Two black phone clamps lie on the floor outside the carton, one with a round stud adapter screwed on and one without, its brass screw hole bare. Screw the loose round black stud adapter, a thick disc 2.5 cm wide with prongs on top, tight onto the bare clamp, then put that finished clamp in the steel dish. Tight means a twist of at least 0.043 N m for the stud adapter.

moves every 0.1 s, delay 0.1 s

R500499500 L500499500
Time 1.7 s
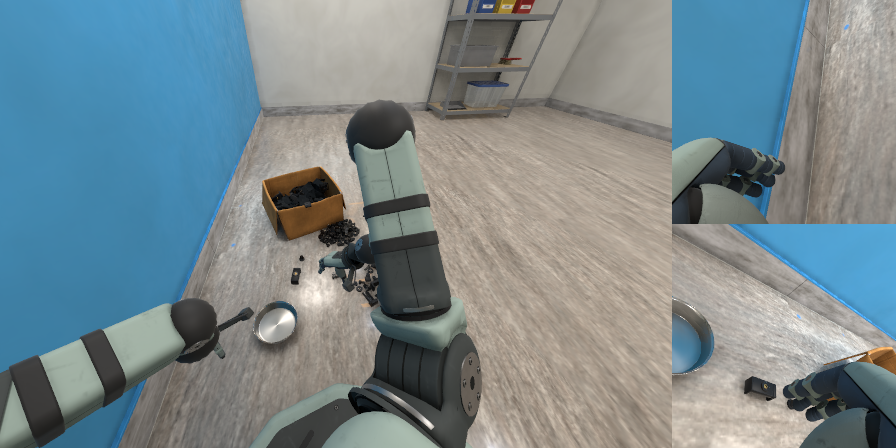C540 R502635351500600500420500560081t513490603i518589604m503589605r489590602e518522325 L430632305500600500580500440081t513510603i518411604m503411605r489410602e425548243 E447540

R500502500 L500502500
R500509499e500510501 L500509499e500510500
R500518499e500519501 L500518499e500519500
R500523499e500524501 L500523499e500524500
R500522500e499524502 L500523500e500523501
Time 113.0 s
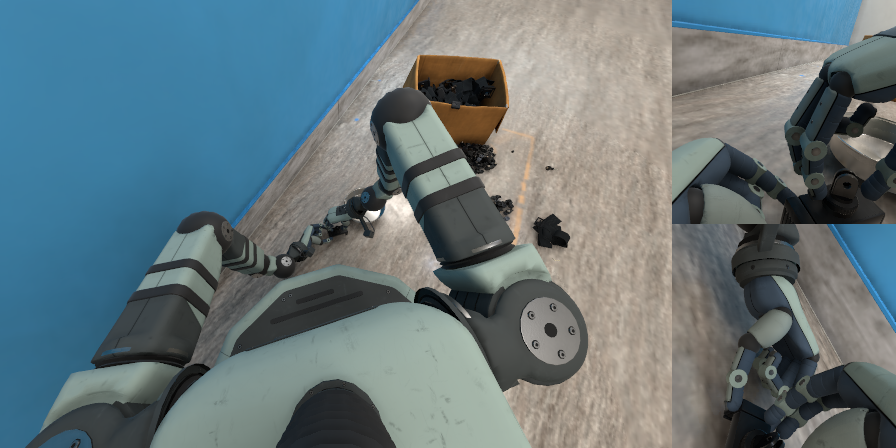C563 R502671334500600500400500501026t512520604i520558606m505559605r492533556e526558324 L494677331584549525528500404016t513481604i513442605m505462553r491464547e441595293 E483563

R501500499500450500500 Lt499489498i502514497
R501500499500451500500
R501499500499451500500
R500499500499451500500
R500499500500455500500 Lt501487497
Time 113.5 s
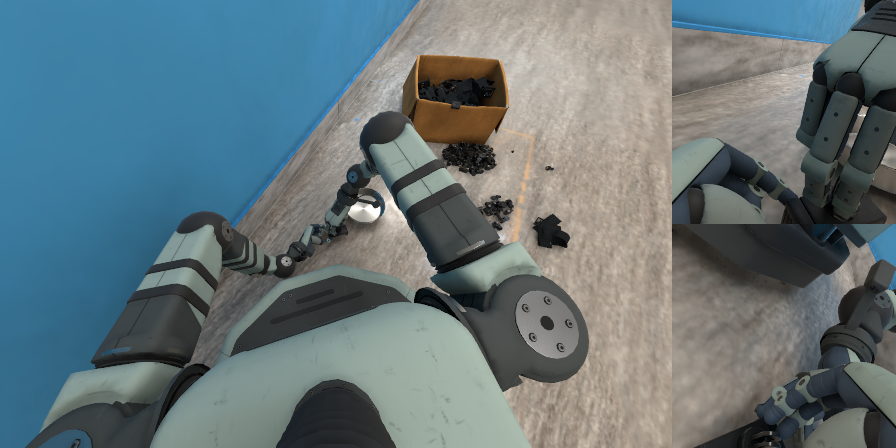C563 R502671334500600500444500417026t512520604i520558606m505559605r492533556e522570324 L494677332584549525528500404017t512482604i513443605m505462553r491464547e441595293 E483563

R500499499500471500500
R501499500500489499500
hold
hold
R500500499
R500500498
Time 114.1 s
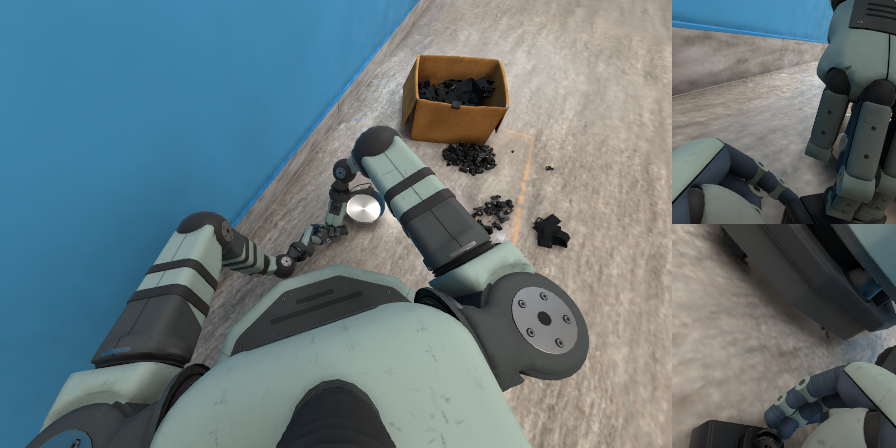C563 R502671334500600500467500405026t512520604i520558606m505559605r492533556e520573323 L494677332584549525528500404017t512482604i513442605m505462553r491464547e441595293 E483563

hold
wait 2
Rt500503500i500495500m500496500
Rt500504500i500494500m500495500
Rt500504500i500494500m500494500 Lt502487497
Rt500504501i500494500m500494500
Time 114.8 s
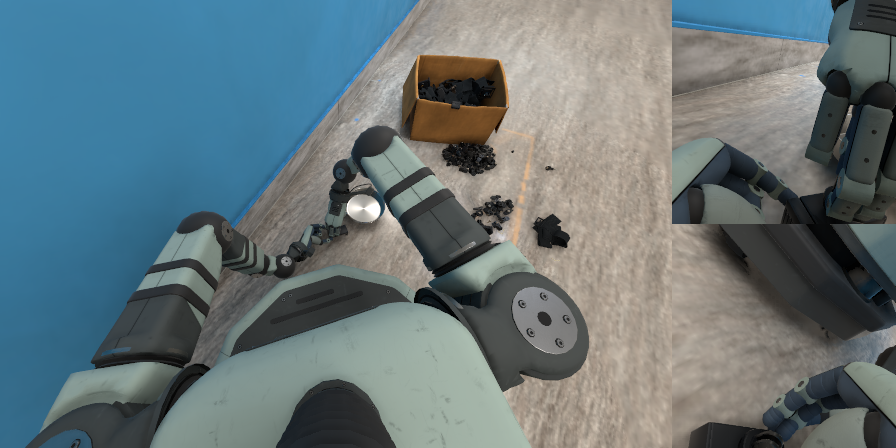C563 R502671334500600500467500406019t512523604i520554606m505555606r492533556e520573323 L494677331584549525528500404017t512482604i513442605m505462553r491464547e441595293 E483563

Rt500503501i500494500m500494500
Rt500504500i500493500m500494500
Rt500507500i500493500m500494500
Rt500507499i500494499m500499499
R500499500t500503499i499496499m500498499
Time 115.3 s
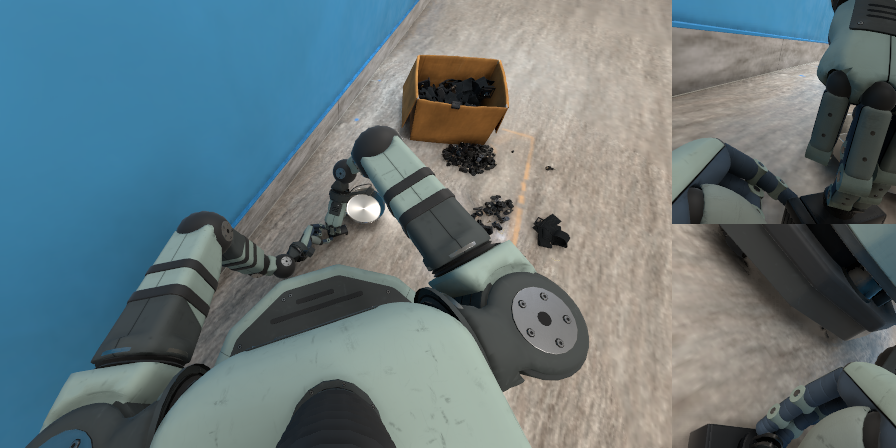C563 R502671334500600500467500406006t512528605i521546607m505547606r492533556e519573323 L494677332584549525528500404017t513482604i513442606m505462553r491464547e441595293 E483563

Rt501507497i498495497m500495497r500500499
Rt501512495i498494497m499492496r500500497
Rt502515494i498493497m499491496
Rt502515495
Rt502514495r500500498
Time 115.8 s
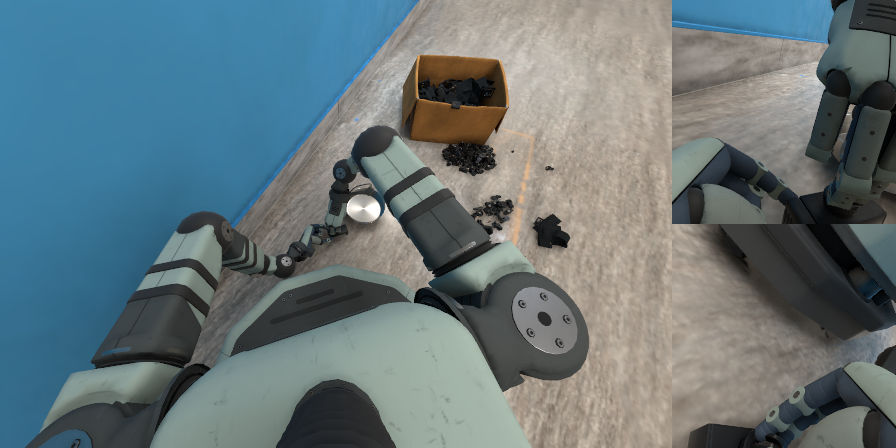C563 R502671334500600500467500406003t512529604i520544605m505547605r492534553e519573323 L494677332584549525528500404017t514481604i513442606m505462553r491464547e441595293 E483563

Rr500500498
Rr500500498
hold
Rr500500498
hold
R500499500500503500500
R500499500500508500500i499494498r500501498
R500499500501513500500
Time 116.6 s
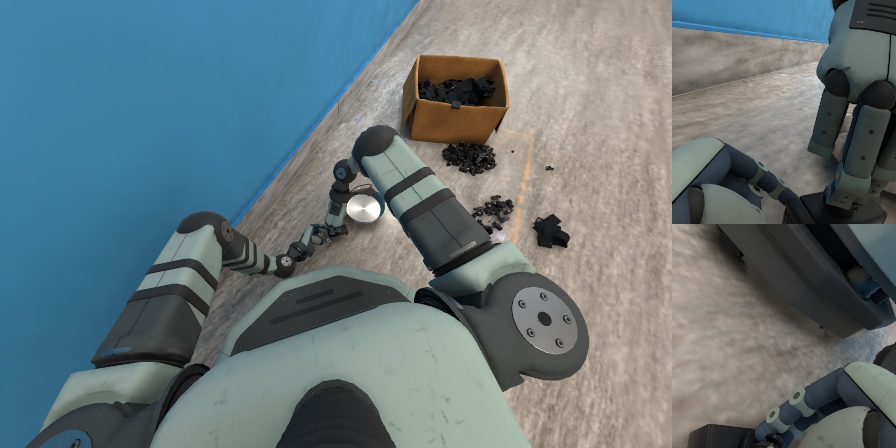C563 R502671334500600499462499407003t512529604i520543605m505547606r492534549e520572323 L494677332584549525528500404017t514481604i513442606m505462553r491464547e441595293 E483563

R500499500501515500500
R500500500500517500500
R500500500500518500500i499496498r500501499
R500499500500514500500t502510497i499498499m499492496
R500499500500507500500
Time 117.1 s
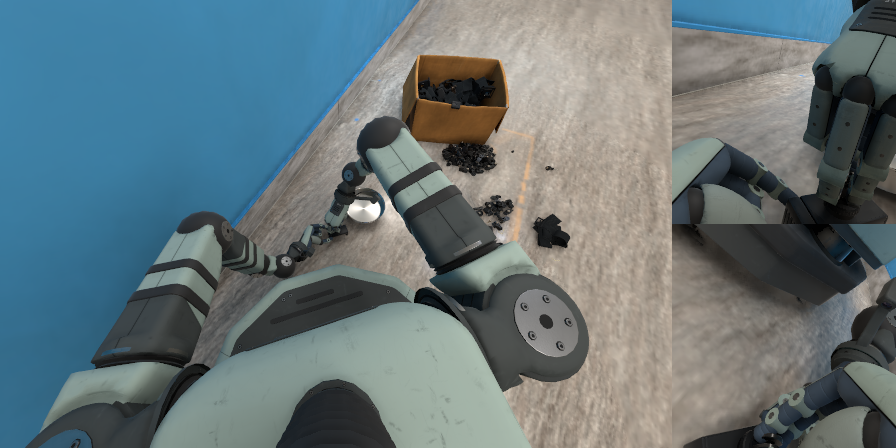C563 R502671334500600500438500421003t512530604i520543605m505548606r492535547e522569324 L494677331584548525528500404017t513481604i513442606m505462553r491464547e441595293 E483563

Rt502509497r500501500
Ri499496499
R500499499
Rt501504499i499498499m500497499
Rt499500500i500501500m500501500
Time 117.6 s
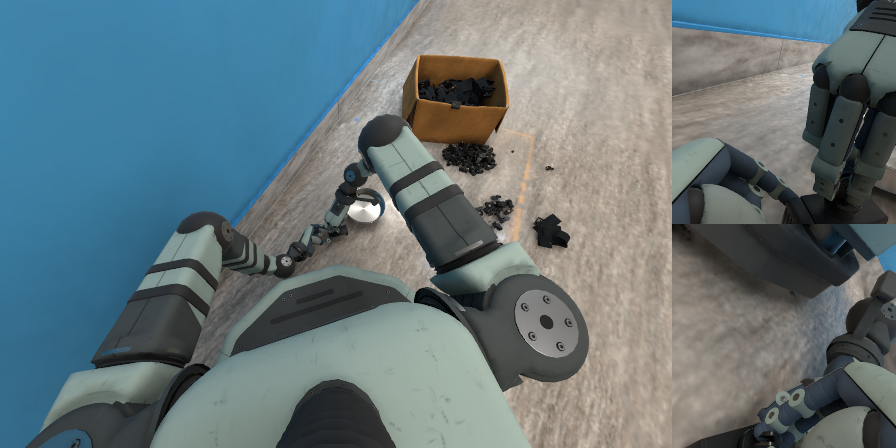C563 R502671334500600500437500422002t512530604i520543606m504546605r492536547e522568324 L494677331584549525528500404017t513481604i513442606m505462553r491464547e441595293 E483563

Rt500499500
Ri500501500m500501500
Rt500499500i500502500
Rm500501500
Rt500495500i500506500m500505500r500499500
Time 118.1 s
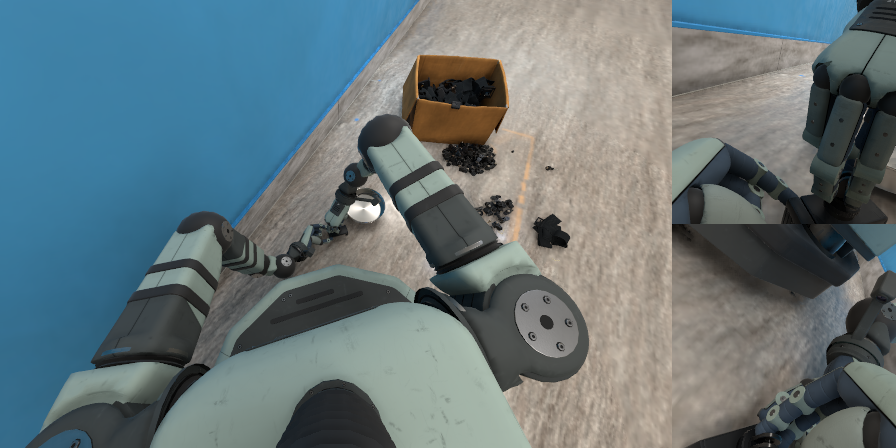C563 R502671334500600500437500422007t511528604i520546606m504549606r492536547e522568324 L494677331584549525528500404017t513481604i513442606m505462553r491464547e441595293 E483563

Rt501492500i500512500m500510499r500499504
Rt501489500i500514500m501512499 Lt502488498i501513496
Rt501490500i500512500m501510500r500499505
Rt501494500i500507500r500499505
Rt500498500
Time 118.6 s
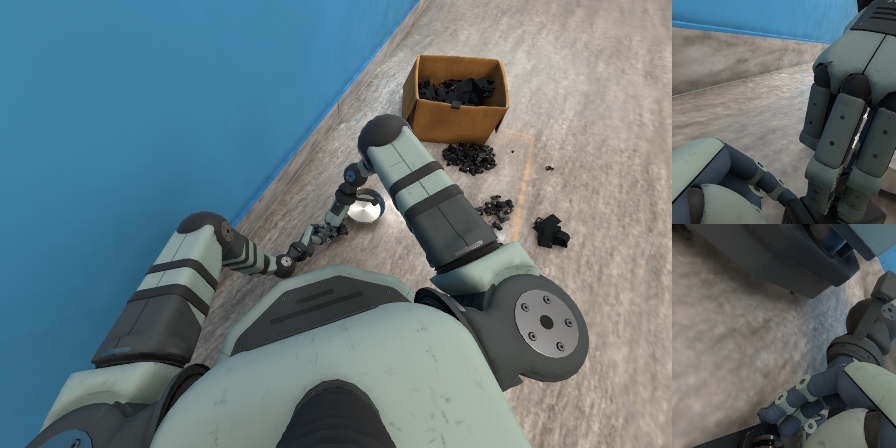C563 R502671334500600500437500422032t512516604i520561606m505562605r492535552e522568324 L494677332584549525528500404017t514482604i512443605m505462553r491464547e441595293 E483563

Rr500499503
Rt500501500
R500499500501503500500r500500501
R500499501501508500500
R500499501500520500500
R500500500500535500500
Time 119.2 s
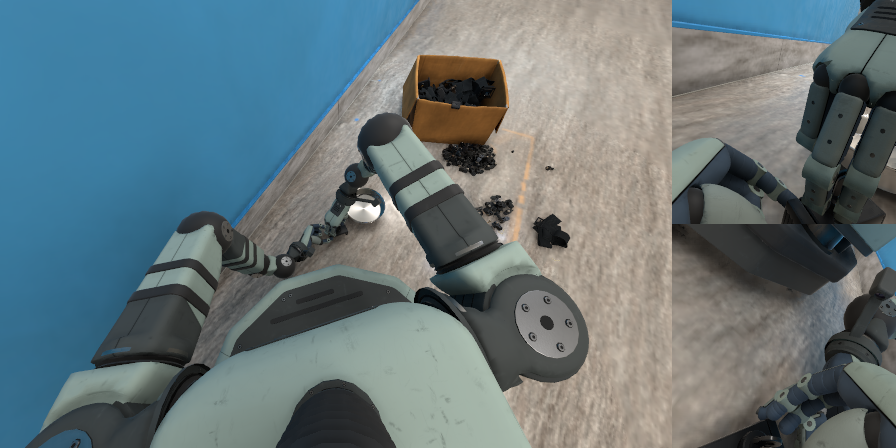C563 R502671334500600500431500428034t513516604i520562606m505563605r492534556e522566324 L494677331584549525528500404017t514482605i512443605m505462553r491464547e441595293 E483563

R499500500500543500500
R500499500500544500500
R500500500500537500500
R500501500501528500500 Lt500486497
R500503500501521500500
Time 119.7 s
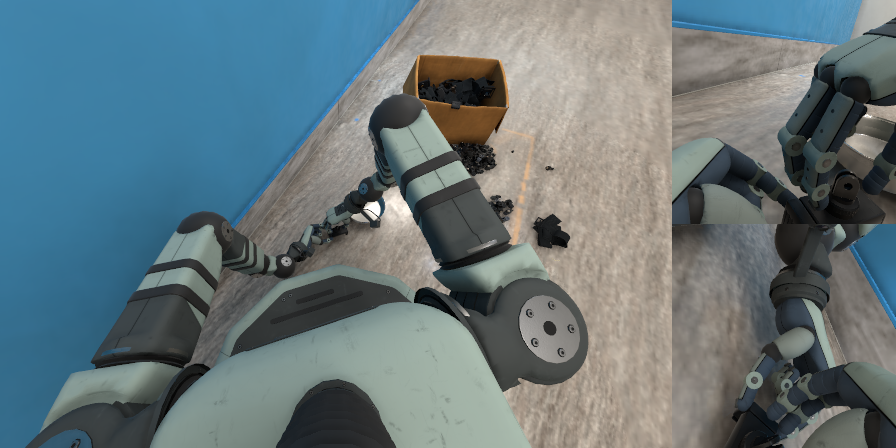C563 R502671334500600500401500489034t513516604i520562606m505563605r492534556e526559325 L494677332584549525528500404017t514482605i512443605m505462553r491464547e441595293 E483563

R500503500500518500500
R500503500500516500500
R500503500500514500500
R500502500500510500500
hold
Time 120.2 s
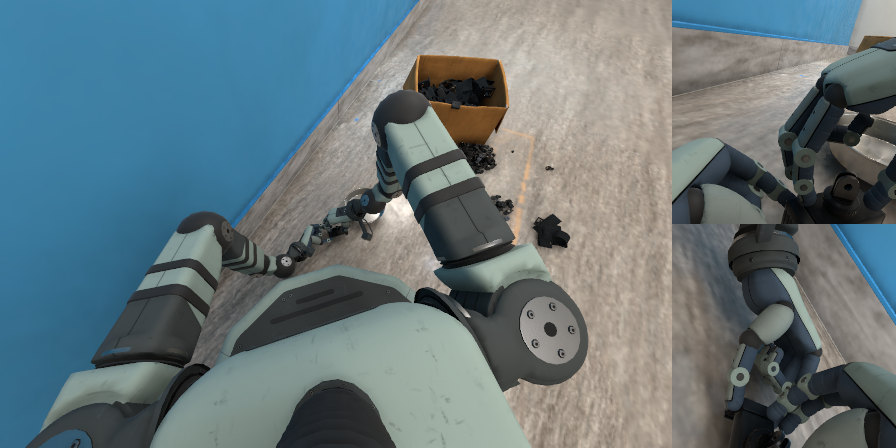C563 R502673334500600500402500519034t513516604i520562606m505563605r492534556e527559325 L494677332584549525528500404017t513482605i512443605m505462553r491464547e441595293 E483563

hold
hold
Rt500503500i500496500m500496500
Rt500505500i500494500m500495500
Ri500494500m500495500
Rt500504500i500494500m500495500
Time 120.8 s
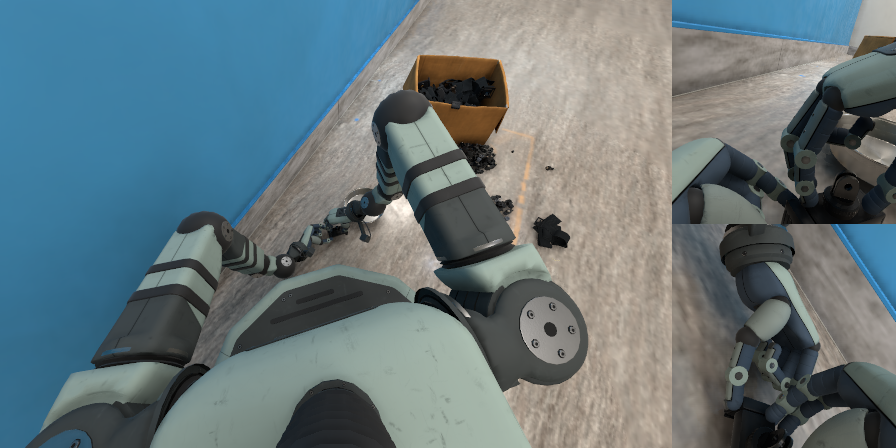C563 R502673334500600500402500521027t513519604i520558606m505559605r492534556e527559325 L494677332584549525528500404017t513482605i512443605m505462553r491464547e441595293 E483563

Rt500501500i500494500m500495500
Rt500499500i500494500m500495500
Ri500498500m500494500
Rm500494500
Rt500505499i499496499m500499499
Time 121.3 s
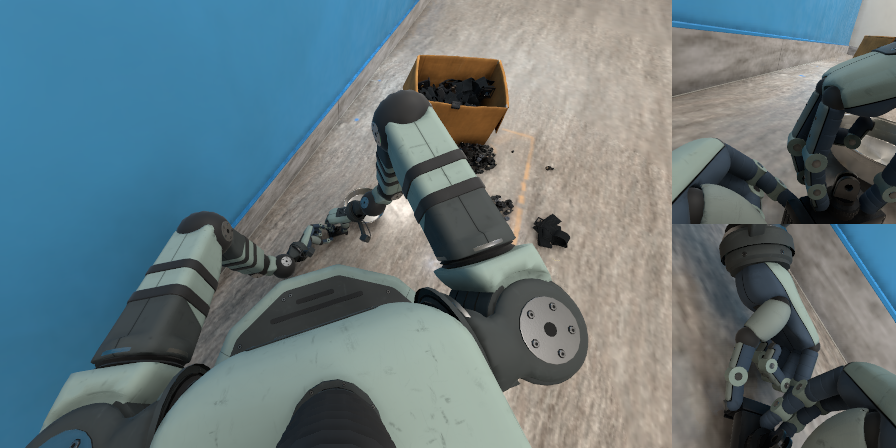C563 R502673334500600500402500521022t513519605i520553606m505552606r492534556e526559325 L494677332584549525528500404017t513482605i512443605m505462553r491464547e441595293 E483563

Rt501511498i499493498m500498498r500500498
Rt501513498m500497498
Ri499493498m500495498r500500497
hold
Rr500500498
Rr500500498
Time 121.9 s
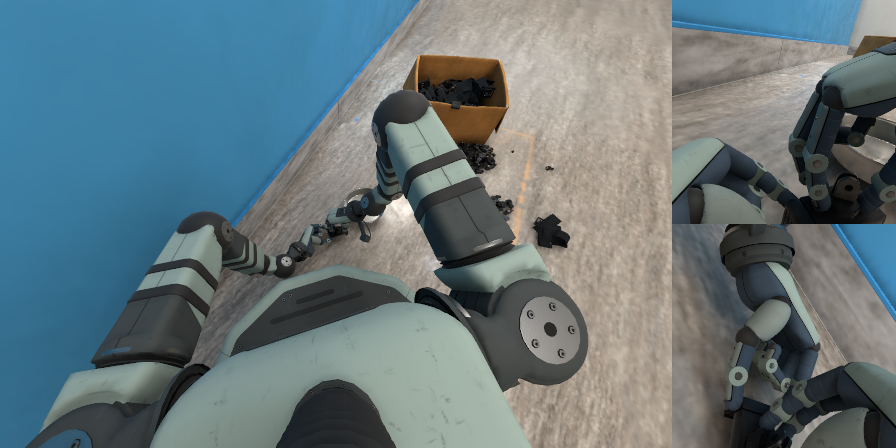C563 R502673334500600500402500521019t513521605i520552606m506552605r492534552e526559325 L494677332584549525528500404017t513482605i512443605m505462553r491464547e441595293 E483563

R500499500500503500500
R500499500500507500500r500500498
R500499500501512500500
R500499500501514500500r500500498
R500499500500515500500
R500500500500514500500e495499498
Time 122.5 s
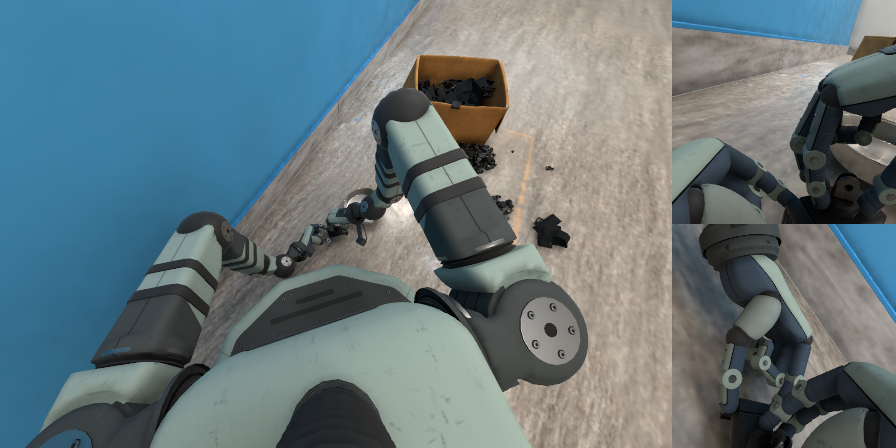C563 R502673334500600500407500538019t511521605i521551606m506552605r492534549e526558324 L494677332584548525528500404017t513482604i512443605m505462553r491464547e441595293 E483563

R501500500500511500500t503511497r500501499
Rt504512497i498493498
Rt505513496i498492497m499494497r500501499
R500499500t505515496m499493497
Rr500501499
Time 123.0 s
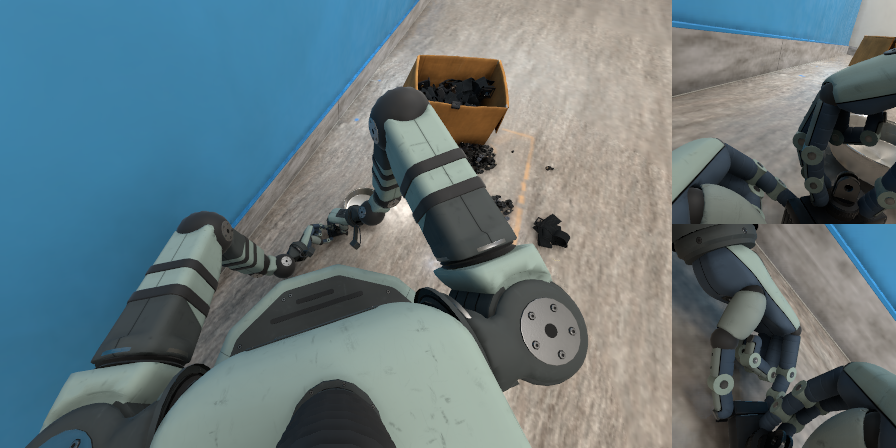C563 R502673334500600500413500549018t511521604i520551606m505552605r492535548e525557324 L494677332584548525528500404017t513482604i512443605m505462553r491464547e441595293 E483563

Rt506521493i498488496m499490496
Rt506525491i498486495m499488495
R500499501501503500500t506526491i497485495 Lt500487497
R500499501501506500500t506526491m500488495
R500499500500509500500
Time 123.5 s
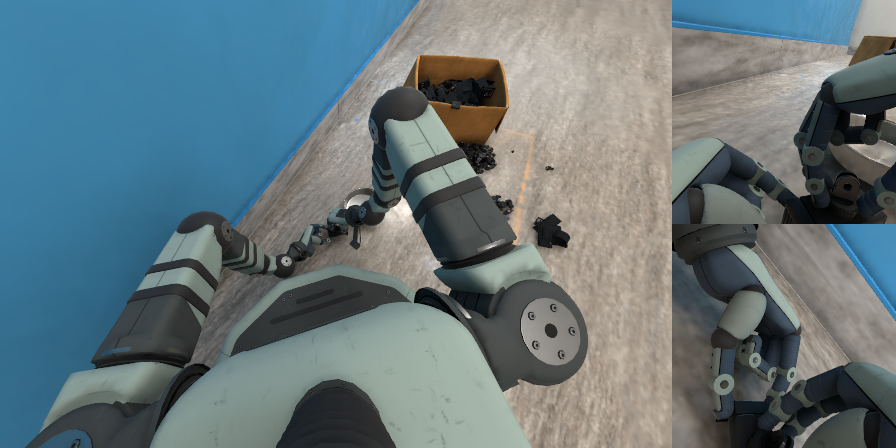C563 R502673334500600500414500551017t511522604i521550606m504552605r492536547e525557324 L494677332584548525528500404017t513481604i512442605m505462553r491464547e441595293 E483563

R501500500500512500500
R501500500500513500500
R501499500500513500500
R500499500500510500500
hold
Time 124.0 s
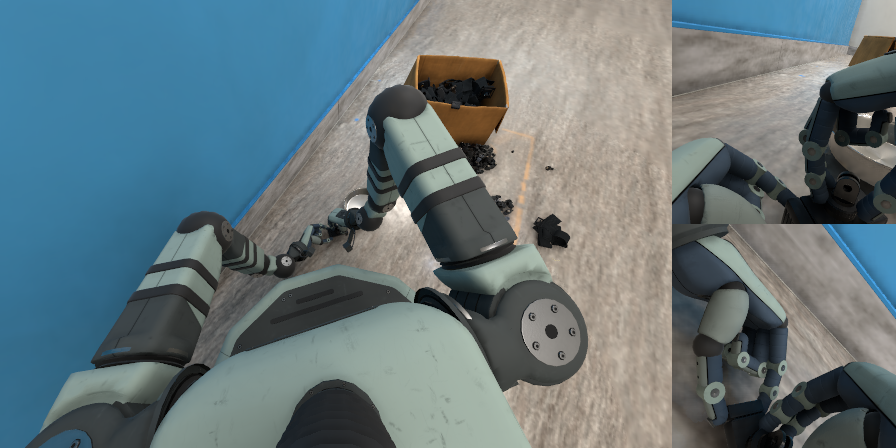C563 R502673334500600500426500567017t510522604i520551606m505552605r492536547e523556323 L494677332584548525528500404016t512481604i512442605m505462553r491464547e441595293 E483563

Rt508526490m500488494
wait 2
Rt504514496i499492497m499493497
Rt499500500i500499500m499500500
Rt500499500i500501500
Rm500501500
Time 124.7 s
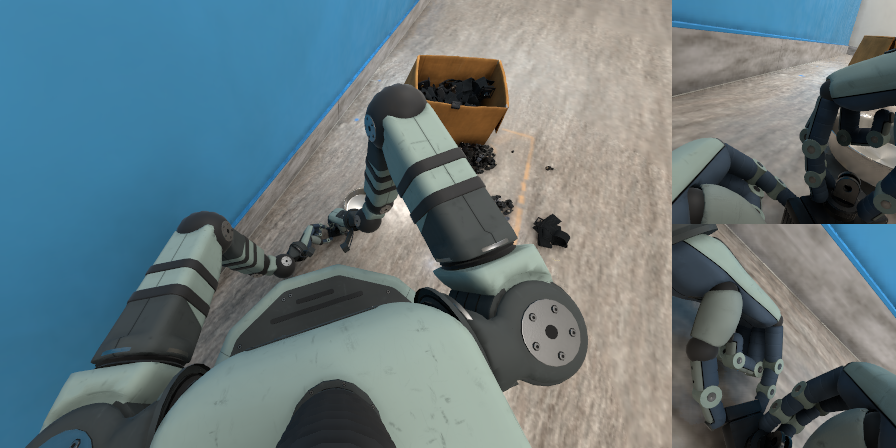C563 R502673334500600500427500569019t509520604i521551606m505553606r492536547e523556323 L494677332584548525528500404016t512481604i512442605m505462553r491464547e441595293 E483563

Rt501500500i499501500
Rt501499500i499501500m500501500
Rt501496500i499505500m500505500
Rt502493500i500512499m500509500r500499504
Rt502496500m500507499r500498505
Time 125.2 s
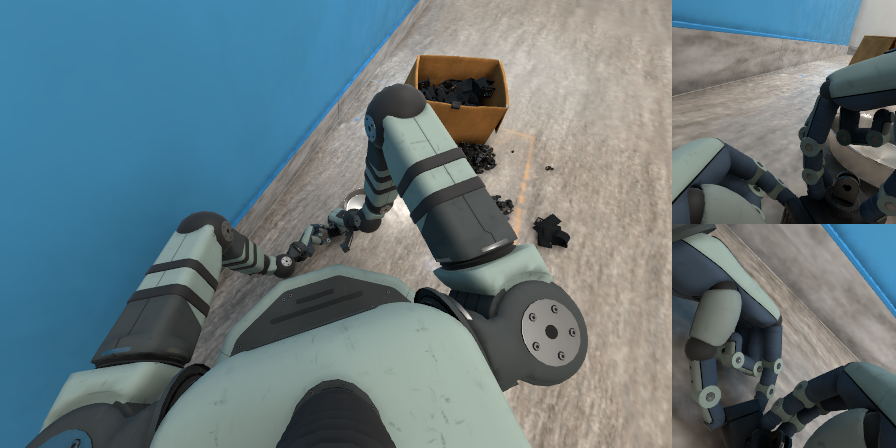C563 R502673334500600500428500569026t510517604i519555606m505556606r492536547e523556323 L494677332584549525528500404016t512481604i512442605m505462553r491464547e441595293 E483563

Rt502499500i500505499r500498506
Rt501502500r500499505
hold
R500500500500497500500i500499500
R500500500500490500500t500501500
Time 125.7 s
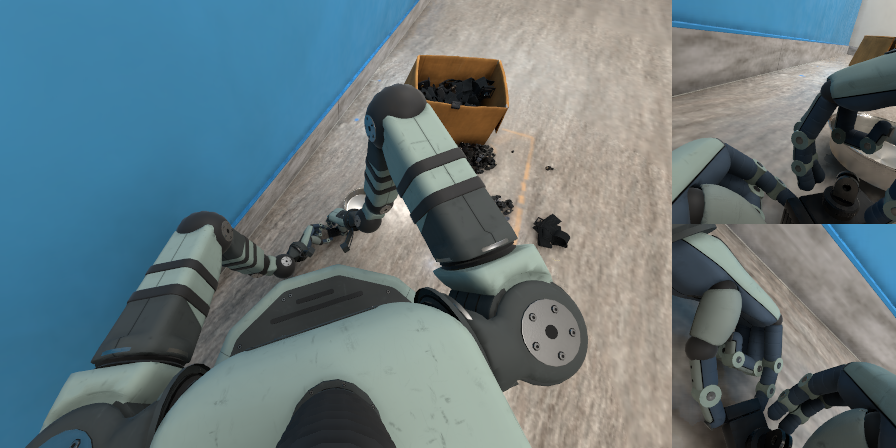C563 R502673334500600500427500569034t512516604i520563605m505562605r492534555e523556323 L494677332584549525528500404017t512481604i512442605m505462553r491464547e441595293 E483563

R500499500500480500500
R500499500500470500500
R500499500500465500500
R500499500500464500500 Lt502488498
R500499499500472500500
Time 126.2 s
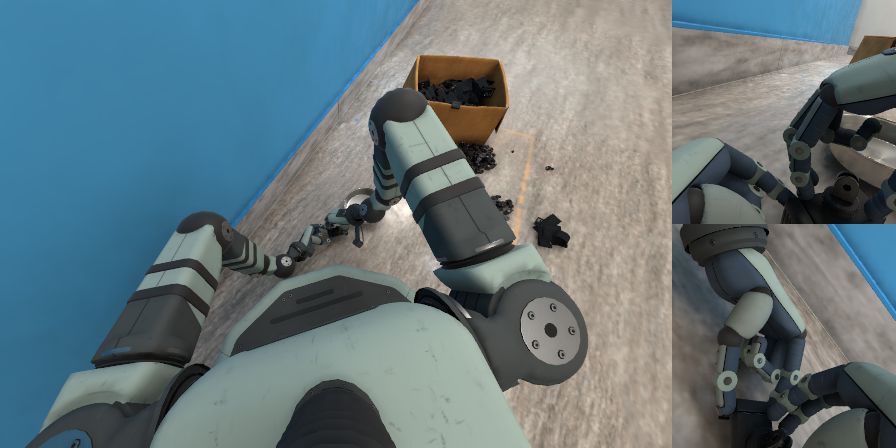C563 R502673334500600500407500536033t512516604i520562605m505562605r492534555e525558324 L494677332584549525528500404017t512481604i512442605m505462553r491464547e441595293 E483563

R500499500500486501500
hold
R500500500500500500500
hold
Rt500503500i500497500m500497500
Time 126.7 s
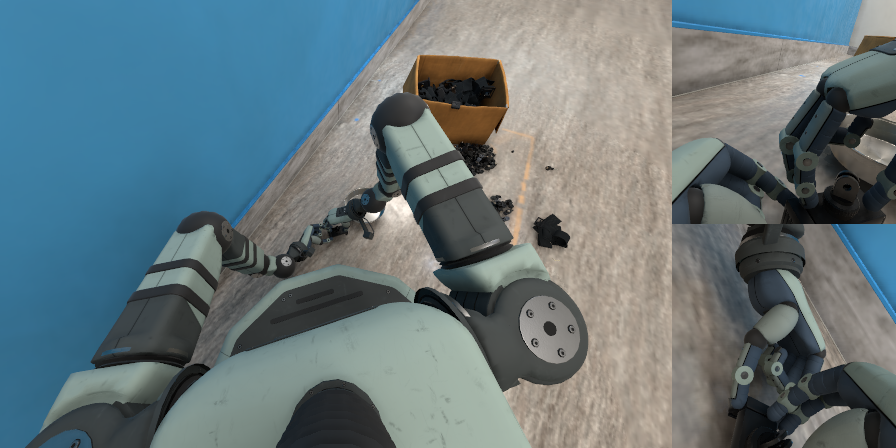C563 R502673334500600500401500511033t512516604i520562605m505562605r492534555e526560325 L494677332584549525528500404017t513482605i512442605m505462553r491464547e441595293 E483563

Rt500505500i500496500m500496500
Ri500495500m500496500
Rt500504500i500496500m500496500
Rt500499500i500496500m500496500
Ri500496500m500496500
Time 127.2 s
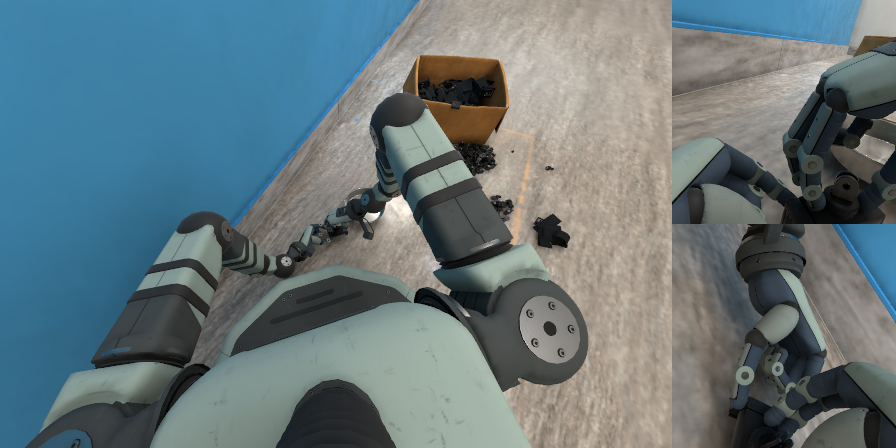C563 R502673334500600500401500511023t512520604i520556605m505556605r492534555e526560325 L494677332584549525528500404017t513482605i512442605m505462553r491464547e441595293 E483563

Ri500495500m500496500
Ri500495500m500496500
Ri501500500m500498500
Rt501510498i500496498m500497498
R501499500501502500500t502520495i499492497m500493497r500500498
R501499500500506500500t503526492i498488496m499490495
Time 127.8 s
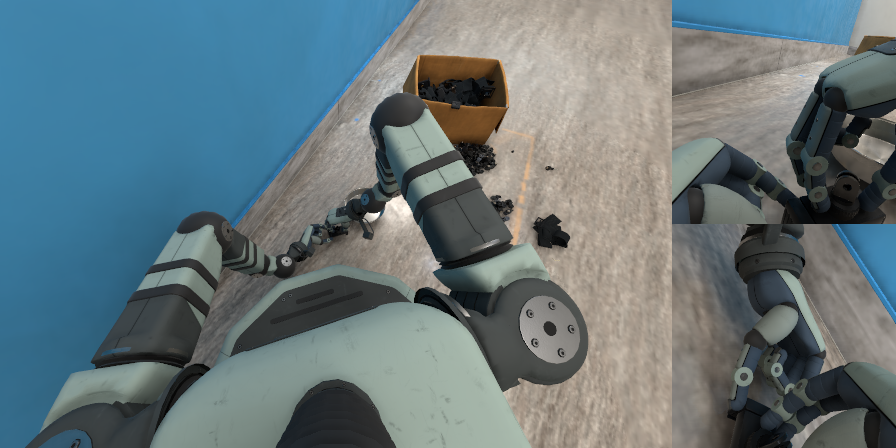C563 R502673334500600500401500511021t512519604i520553605m505553605r492534555e526560325 L494677332584548525528500404017t513482605i512442605m505462553r491464547e441595293 E483563

R500499500500510500500m499489495r500500497
R500499500500513500500t502524492i497487496m499487495
R500499500501515500500i497487495r500500498
R500499501501515500500t504524491r500500498
R500500501500515500500t506524491m500487494r500500498
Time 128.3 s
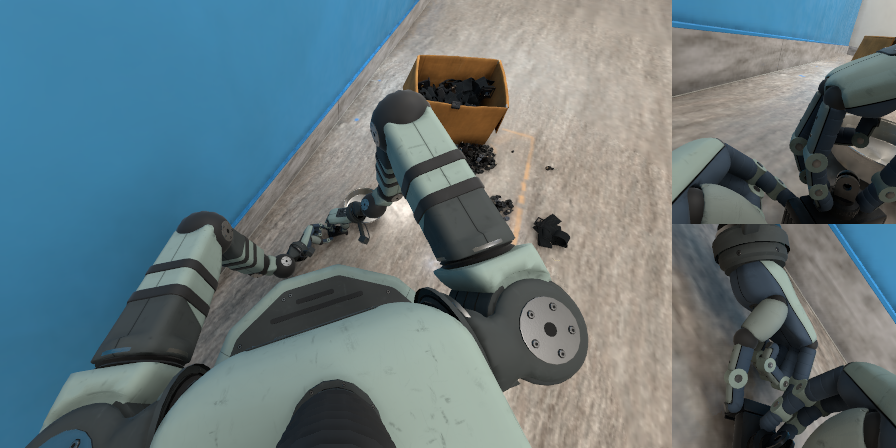C563 R502673334500600500405500532017t509522604i520551605m504553605r492534551e526558324 L494677332584549525528500404017t513481605i512442605m505462553r491464547e441595293 E483563

R500500501500515500500 Lt500487497
R501500500500512500500t508524492r500500498
hold
R501500501500502500500
Rt510524491i498489496r500501499
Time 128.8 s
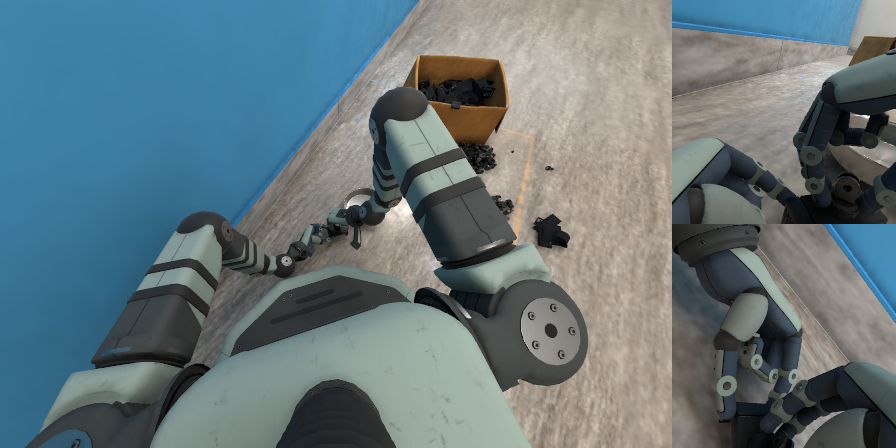C563 R502673334500600500412500548016t508522604i520550605m505553605r492534549e525558324 L494677332584548525528500404016t512480604i512441605m505462553r491464547e441595293 E483563

hold
Lt500495499i501507499
R500500500 Lt501500500i500501500
Rt510524491i497488495r499501499 Lt500501500i500499500
Rt510523492 Lt500501500
Rt504516495i499492497m500492496 Lt500501500
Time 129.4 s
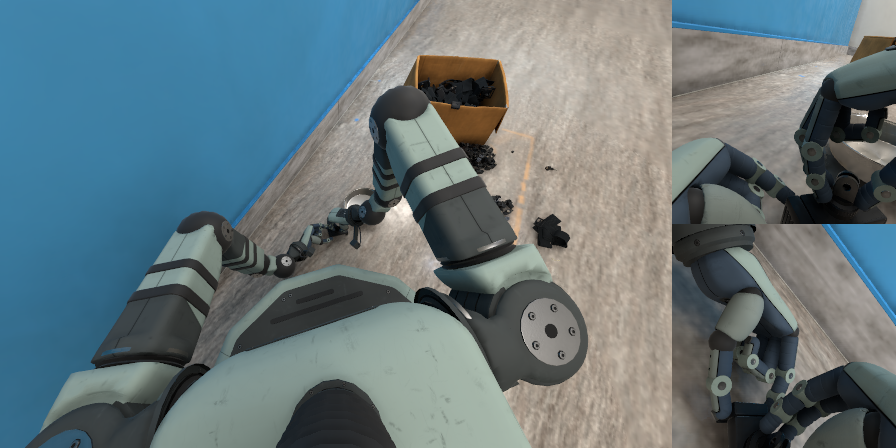C563 R502672334500600500413500549010t512527603i519548604m504550604r491535547e525557324 L494677332584549525528500404019t512481604i512438606m505462553r491464547e441595293 E483563

Lt500502500i500500499
Lt500505500i500496500
Rt503516494m500492496r500500501 Lt500508500i500492500m500501504r500501504
R500503498500500499500t503518494i498493498 Lm500502506r500502505
Li500497500m500502506r500502506
Rt503520493i498492497m500491496r500500499 Lm500500505r500501504
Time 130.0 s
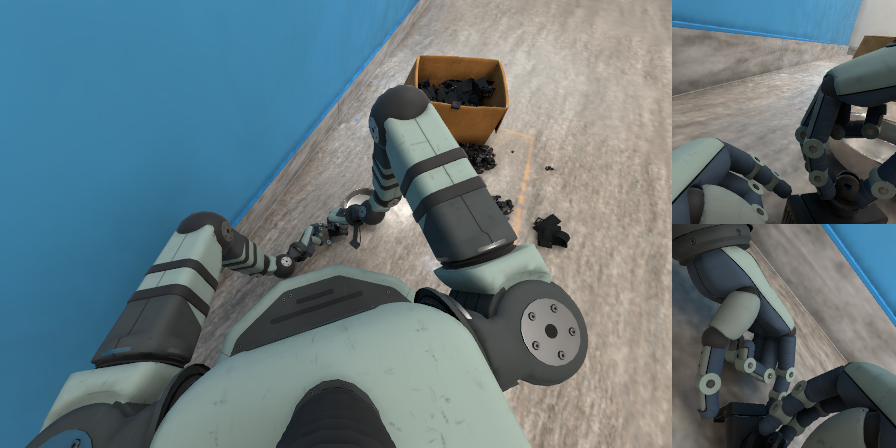C563 R502672334500600501413500549010t512527603i519548604m505550604r491536548e525557324 L494677332584549525528500404029t512489604i512431605m505464558r491466552e441595293 E483563

Lm500499504r500500503
L497498499
L492495498
L488491497
L486489496500500502500
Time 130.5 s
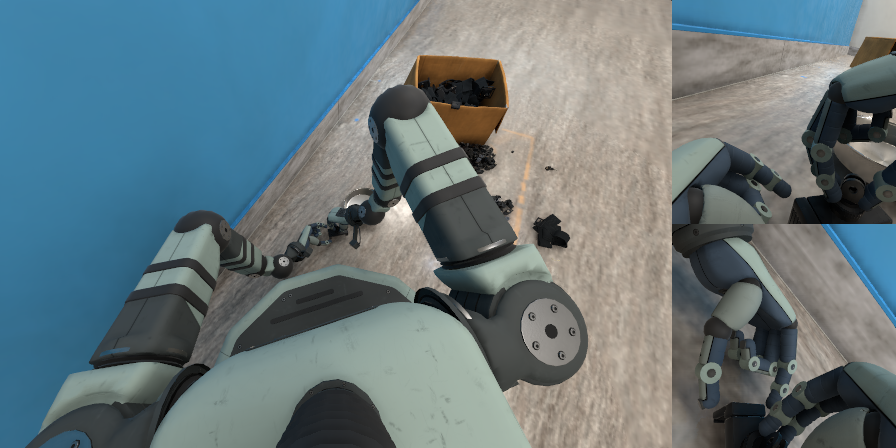C563 R502672334500600501413500549010t512527603i519548604m505550605r491536547e525557324 L492676331584548525528500404030t512490604i512431605m505463562r491466555e440594293 E483563

L484487495499500504500
L484485495498500506500
L484484495498500506500
L485484496498500507500
L487485496498500507500
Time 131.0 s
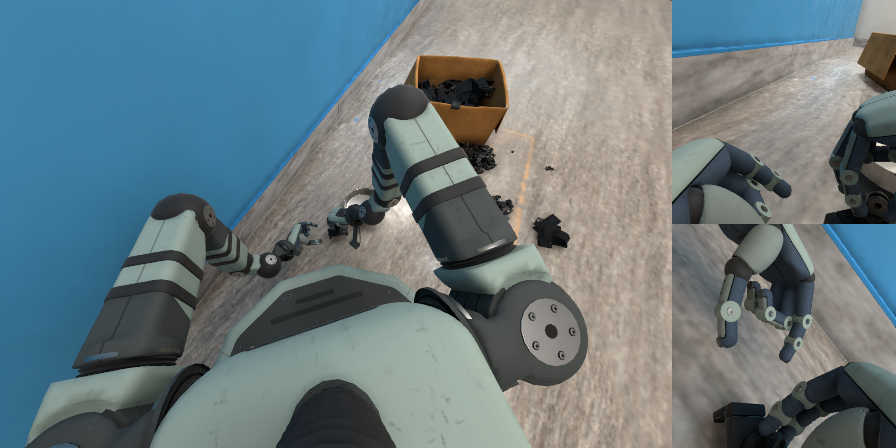C563 R502672335500600501413500549010t512527603i519548604m505550605r491536547e525557324 L484669328579556524529500404030t512490604i512431605m505463562r491466555e437584295 E483563

L489486497498500506500
L492490497499500504500
hold
hold
hold
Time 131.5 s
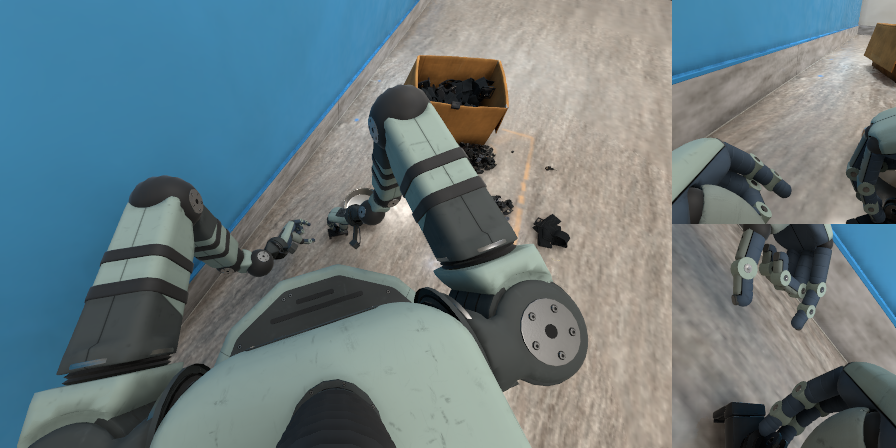C563 R502672335500600501413500549010t512527603i519548604m505550605r491536547e525557324 L480665327575562523529500404030t512490604i512431605m505463562r491466555e436574296 E483563

hold
hold
L501500500
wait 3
R501501499
R500499499
R500497499
R500494499
R500491499
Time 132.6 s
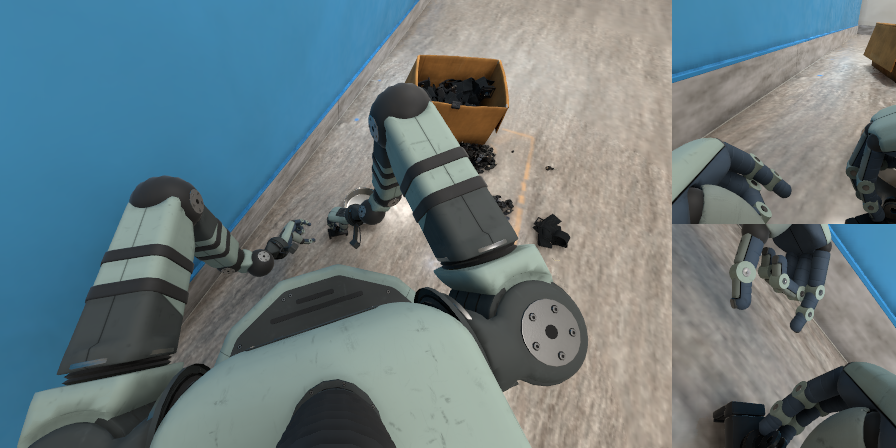C563 R502671334500600500413500549009t512528603i519548604m505551605r491536547e525555323 L480665327575562522529500404030t512490604i512431605m505463562r491466555e436574296 E483563

R500490499
R500489500
R500490500
R500493500
hold
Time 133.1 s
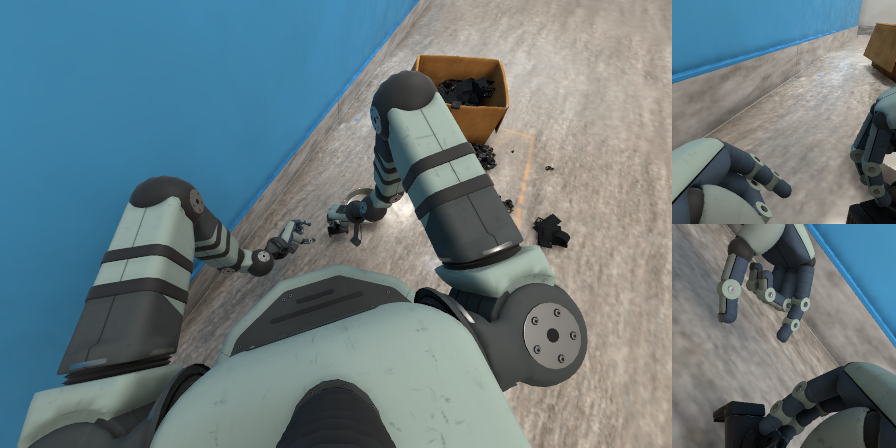C563 R502666334500600500413500549009t512528603i519548604m505551605r491536547e525551322 L480665327575562523529500404030t512490604i512431605m505463562r491466555e436574296 E483563

hold
hold
R500492501
R501484501
R503480503
R505482503
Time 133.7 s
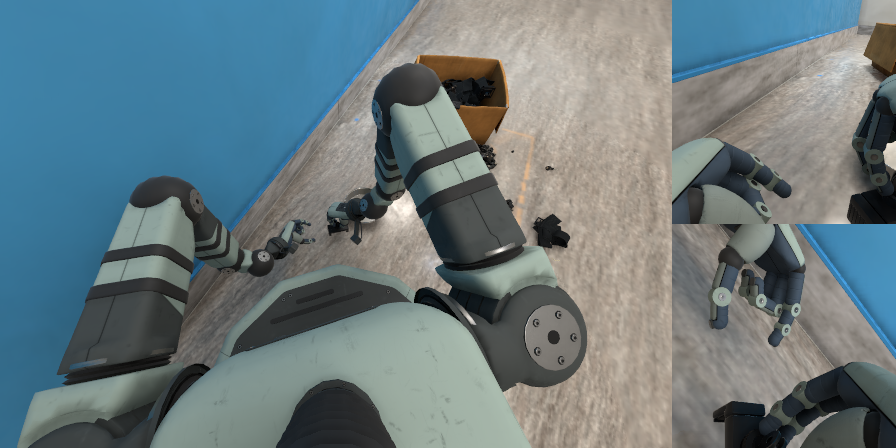C563 R502662334500600500413500549009t512528603i519548604m505551605r491536547e525546321 L480665327575562523529500404030t512490604i512431605m505463562r491466555e436574296 E483563

R507485506
R509487508
R513489512
R517490515
R520493519
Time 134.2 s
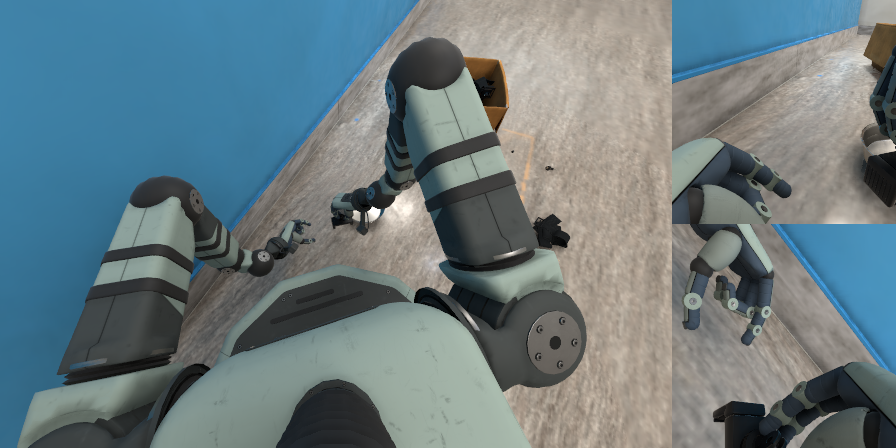C563 R507655339500600500413500549009t512528603i519548604m505551605r491536547e531541321 L480665327575562523529500404030t512490604i512431605m505463562r491466555e436574296 E483563

R520495520
R521498520
R521500520
R521502520e514510507
R521504520
